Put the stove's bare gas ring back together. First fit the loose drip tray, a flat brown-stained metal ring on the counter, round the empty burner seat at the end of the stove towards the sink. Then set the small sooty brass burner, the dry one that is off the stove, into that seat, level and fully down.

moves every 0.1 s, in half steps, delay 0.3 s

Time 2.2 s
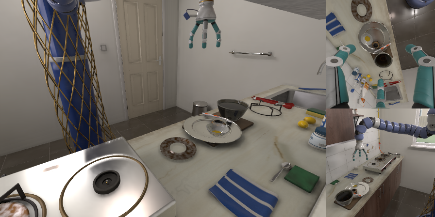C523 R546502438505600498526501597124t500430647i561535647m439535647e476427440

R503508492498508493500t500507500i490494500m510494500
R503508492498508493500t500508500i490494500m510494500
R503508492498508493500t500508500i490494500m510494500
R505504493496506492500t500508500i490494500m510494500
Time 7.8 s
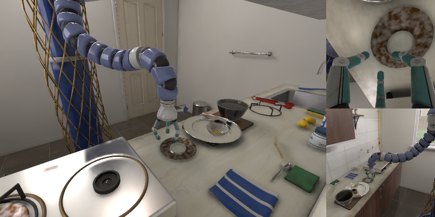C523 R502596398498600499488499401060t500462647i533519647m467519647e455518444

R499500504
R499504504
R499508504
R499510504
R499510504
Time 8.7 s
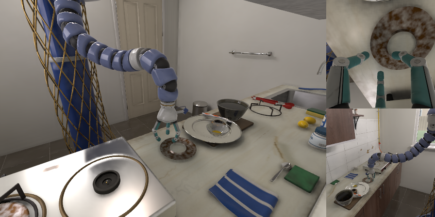C523 R502598399498600499488499401060t500462647i533519647m467519647e455519444

R497512501
R499512502
R500512500
R500510500
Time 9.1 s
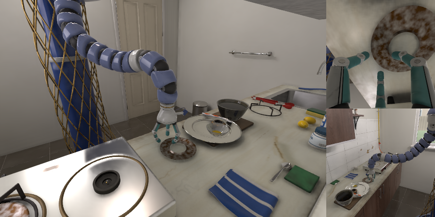C523 R502601399498600500488500401060t500462647i533519647m467519647e454520444

R498510499
R497510501
R497510501
R499510504
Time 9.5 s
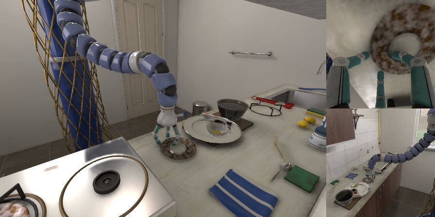C523 R502603399498600500488499401060t500462647i533519647m467519647e454521443

R499496504
hold
hold
hold
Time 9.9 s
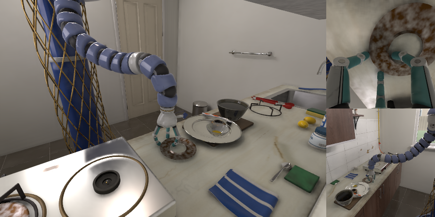C523 R502604399499600499488499401060t500462646i533519646m467519647e454522443

hold
R497498501
R497498501t500505500i496498500m504497500
hold
Rt500505500i496498500m504498500
Rt500505500i496498500m505498500
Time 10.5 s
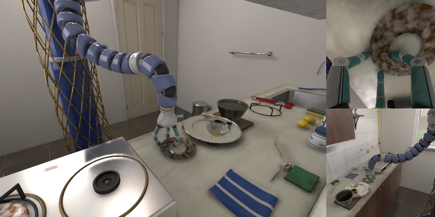C523 R502604399499600500488499401060t500462647i533519647m467519647e454522443

Rt500505500i496498500m504498500
Rt500505500i496498500m504498500
Rt500505500i496498500m504497500
Rt500500499i496497500m501500500
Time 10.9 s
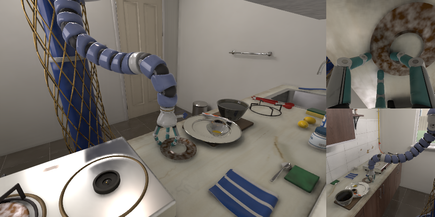C523 R502604399499600500488499401049t500468647i529517646m472516647e454522443

Rt500499500i496497500
Rt500505498i495497498m505498498
Rt500508498i493496497m509495497
hold
Rt500506499i491495497m508496498
Rt500505499i490494497m507497498
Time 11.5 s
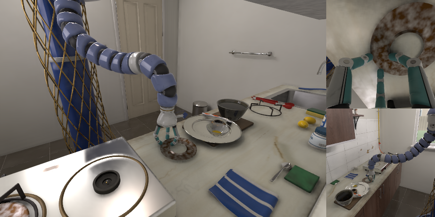C523 R502604399499600499488499401042t500472646i526515647m475514646e454522443

Ri489494496m508496497
Rt500506498i488493495m509496496
Ri486492495m511495496
Rt500507497i485492494m512495495
Rt500508497i484491494m513494495
Rt500509496i483490492m514493494
hold
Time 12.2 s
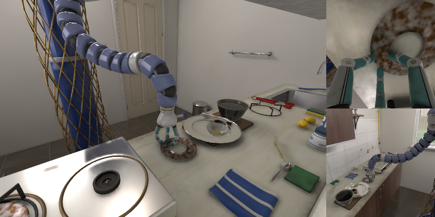C523 R502604399499600500488499401037t500477645i527515647m478511645e454522443

hold
R499492504
R499480504
R497464501t500507497i484492493m511496495
